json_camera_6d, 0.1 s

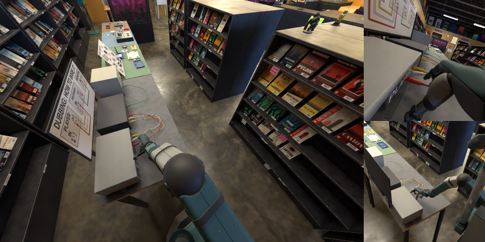R -275 150 799, -50 42 75, -23 -91 36, 64, tips 16 -14 122, 14 88 128, 7 43 74. Base. Head 57 51. Camera 750, 0 -62 -78
{"arm": {"position": [-0.275, 0.150, 0.799], "rotation": [-0.834, -0.009, -0.552, -0.228, -0.905, 0.358], "gripper": 0.064, "thumb": [0.016, -0.014, 0.122], "index": [0.014, 0.088, 0.128], "middle": [0.007, 0.043, 0.074]}, "base": [0.000, 0.000, 0.000], "head": [0.998, 0.899]}

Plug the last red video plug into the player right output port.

{"arm": {"position": [-0.273, 0.130, 0.781], "rotation": [-0.837, 0.012, -0.548, -0.239, -0.908, 0.345], "gripper": 0.086, "thumb": [0.015, -0.014, 0.122], "index": [0.019, 0.132, 0.107], "middle": [0.007, 0.043, 0.074]}, "base": [0.000, 0.000, -0.001], "head": [0.998, 0.899]}
